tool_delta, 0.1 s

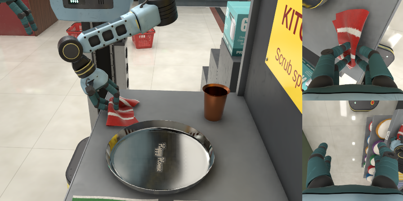R -422 248 870, 0 100 0, 100 0 -6, 112, tips 19 -66 131, 19 66 131, -19 66 131, -19 -66 131. L -124 478 805, 48 88 6, -87 48 -9, 0, tips 19 4 131, 19 -11 131, -19 -9 132, -19 7 132. Camera 507, 0 50 87, 100 0 0

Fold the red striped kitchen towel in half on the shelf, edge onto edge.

R500500500i500500500r500500500 L500504503502500500500t500468475i500545460m500545458r500455457
